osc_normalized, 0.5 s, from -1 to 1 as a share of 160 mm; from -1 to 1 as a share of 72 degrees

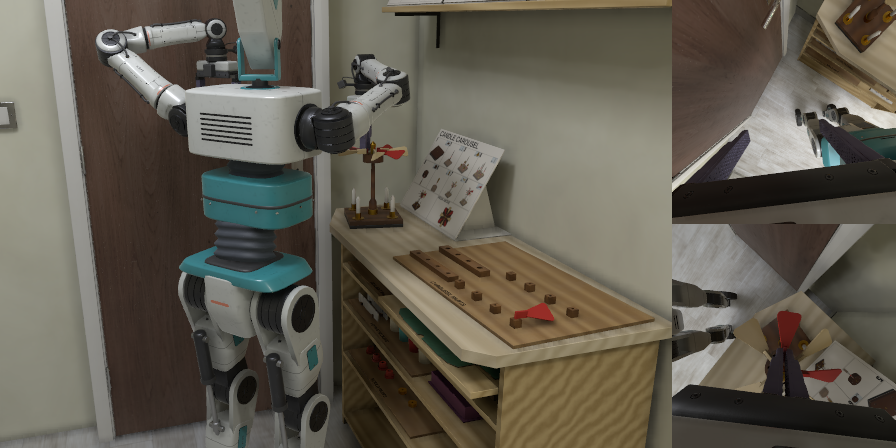R 558 -16 1090, 0 0 -100, 99 -11 0, 5. L 262 326 1200, 0 0 -100, 0 -100 0, 128. Base. Camera -1308 -1155 1492, 79 53 -29, 56 -83 -1

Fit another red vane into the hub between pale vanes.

[0.000, 0.000, 0.000, 0.000, 0.000, 0.000, 0.69, 0.000, 0.000, 0.000, 0.000, 0.000, 0.000, -1.00, 0.000, 0.000, 0.000]
